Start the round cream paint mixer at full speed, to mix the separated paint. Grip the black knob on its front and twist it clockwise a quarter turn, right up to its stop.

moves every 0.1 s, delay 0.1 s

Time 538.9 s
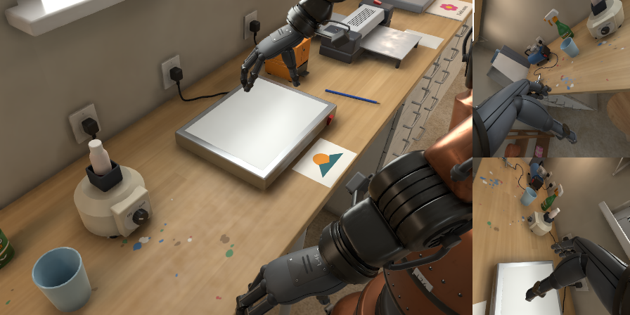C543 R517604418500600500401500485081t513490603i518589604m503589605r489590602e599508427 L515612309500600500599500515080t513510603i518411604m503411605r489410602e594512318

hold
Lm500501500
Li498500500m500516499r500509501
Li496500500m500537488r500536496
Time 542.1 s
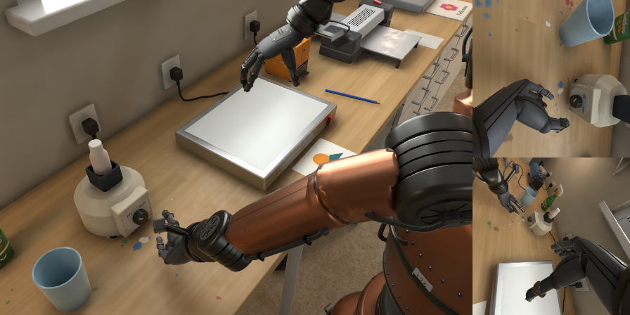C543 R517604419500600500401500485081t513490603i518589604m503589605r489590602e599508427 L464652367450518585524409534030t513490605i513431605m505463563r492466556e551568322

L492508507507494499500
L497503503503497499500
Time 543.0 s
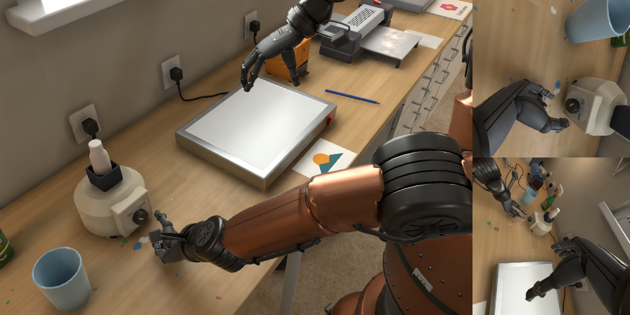C543 R517604418500600500401500485081t513490603i518589604m503589605r489590602e599508427 L461655369444512582520406527030t513490605i513431605m505463563r492466556e550576324

L484505513
L483502513
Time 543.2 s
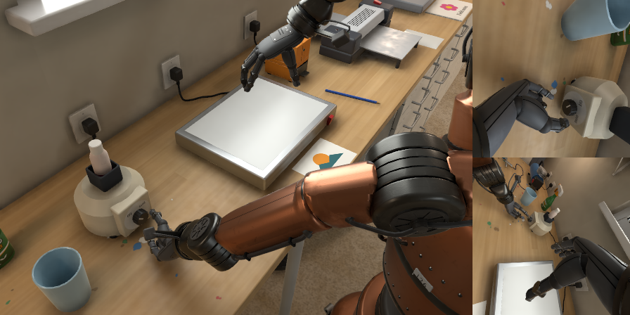C543 R517604418500600500401500485081t513490603i518589604m503589605r489590602e599508427 L457656372444512582520406527030t513490605i513431605m505463563r492466556e550580328

L487500511
L492499508
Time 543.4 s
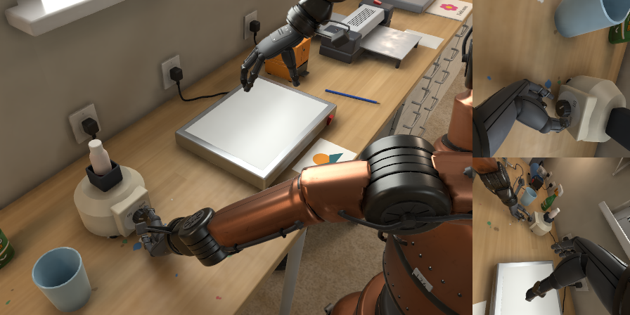C543 R517604419500600500401500485081t513490603i518589604m503589605r489590602e599508427 L454657374444512582520406528030t513490605i513431605m505463563r492466556e550585333

L496499503
hold
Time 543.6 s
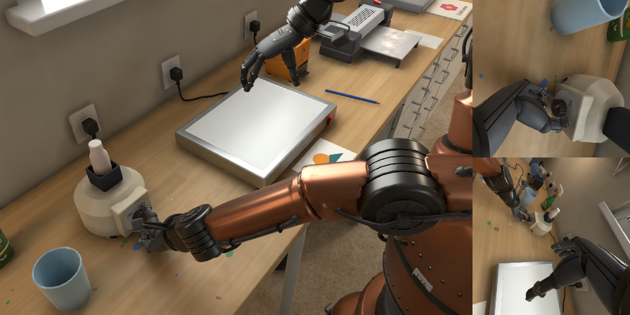C543 R517604418500600500401500485081t513490603i518589604m503589605r489590602e599508427 L452656376444512582520406528030t513490605i513431605m505463563r492466556e551589336

L500500500
hold
hold
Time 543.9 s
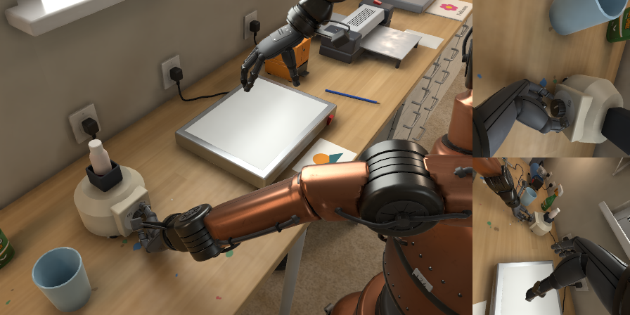C543 R517604418500600500401500485081t513490603i518589604m503589605r489590602e599508427 L452656376444512582520406528030t513490605i513431605m505463563r492466556e551589336

Lt500494500i500505500
hold
L500499500
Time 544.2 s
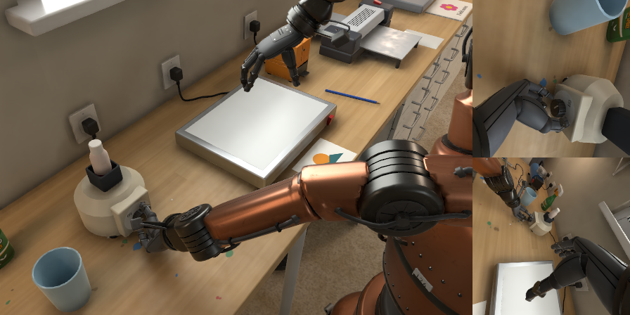C543 R517604419500600500401500485081t513490603i518589604m503589605r489590602e599508427 L452656376444512582520406528029t513489605i513432605m505463563r492466556e551590336

Lt500495500i500505500
Lt500496500i500505500
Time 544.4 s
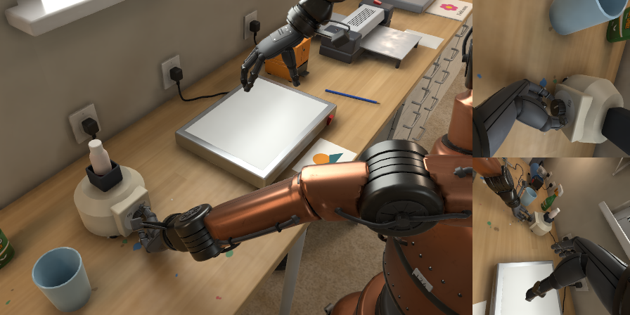C543 R517604418500600500401500485081t513490603i518589604m503589605r489590602e599508427 L452656376444512582520406528022t513485605i513436605m505463563r492466556e551590336

Lt500496500i500505500
Lt500496500i500505500
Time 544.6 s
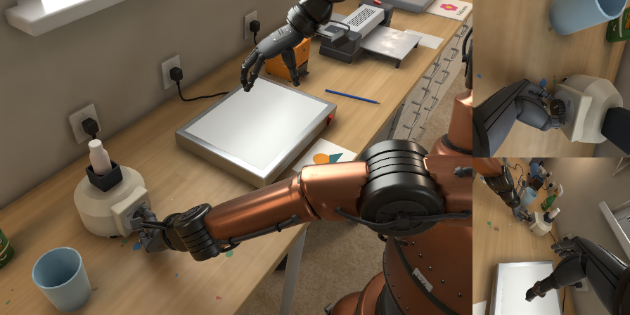C543 R517604418500600500401500485081t513490603i518589604m503589605r489590602e599508427 L452656376444512582520406528019t513482605i513438605m505463563r492466556e551590336

Lt500495500i500505500
Lt500499500i500502500
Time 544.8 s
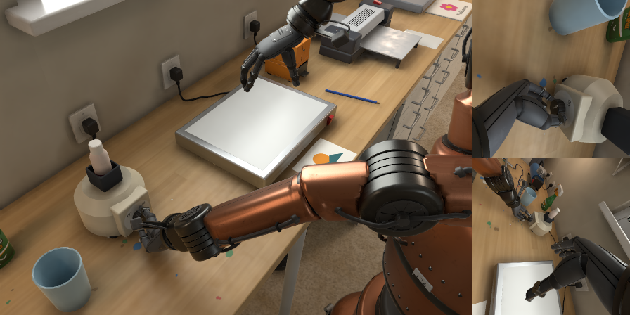C543 R517604418500600500401500485081t513490603i518589604m503589605r489590602e599508427 L452656376444512582520406528015t513480605i513441606m505463563r492466556e551590336

Lt500491498i501509498m500500498r500500499
L500499500499501501500t501483495i502517495m500500497r500500497
L500499500494501504500t502478493i503521493
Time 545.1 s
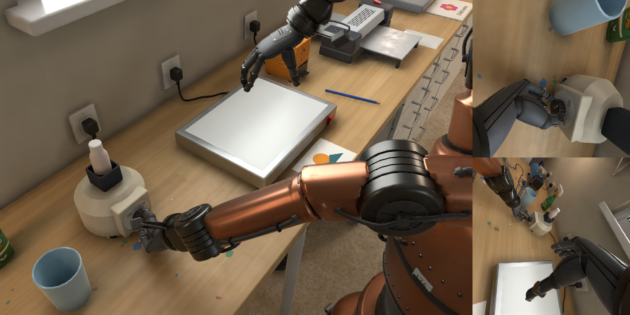C543 R517604418500600500401500485081t513490603i518589604m503589605r489590602e599508427 L452656376444512582520406528014t513479605i513442606m505463562r492466555e551590336

L500499500489502508500m500500497
L500499500483503511500t501478493i503522492m500500497r500500498
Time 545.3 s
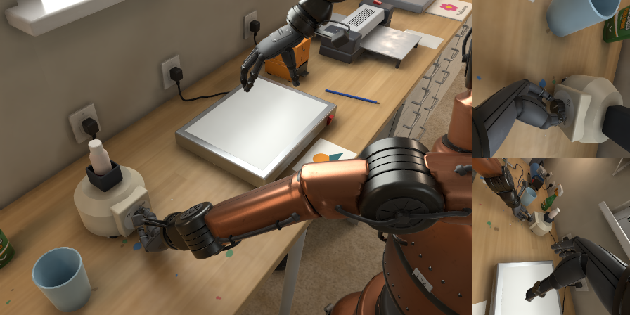C543 R517604418500600500401500485081t513490603i518589604m503589605r489590602e599508427 L452656376444514582524409533013t513478604i513443605m505463560r492466553e551589337

L500498500479503513500r500500498
L500499500477503514500m500500497r500500498
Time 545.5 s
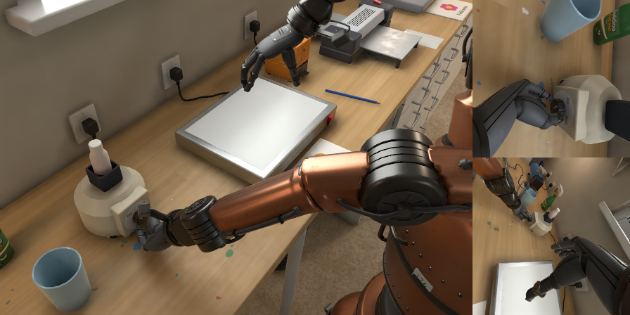C543 R517604418500600500401500485081t513490603i518589604m503589605r489590602e599508427 L452656376445521581533416544013t513479605i513443605m506463558r492466552e551586337

L501500501477503514500
L501499501476503513500m500500497r500500498
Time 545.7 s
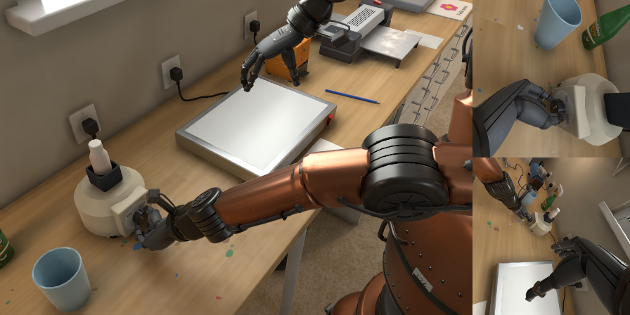C543 R517604419500600500401500485081t513490603i518589604m503589605r489590602e599508427 L452656376444529578542429557013t513479605i512443605m506463557r492466551e551584337

L501498501476503513500
L501498501476502514500
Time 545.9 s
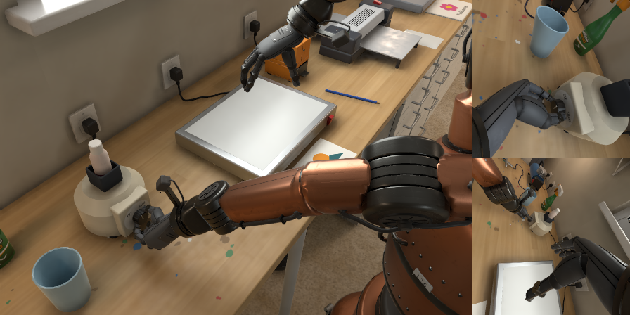C543 R517604418500600500401500485081t513490603i518589604m503589605r489590602e599508427 L452656376442537573549444567013t513479605i512443605m506463555r492466550e550584333

L501499501476502514500m500499498r500499498
L501499502476501513500
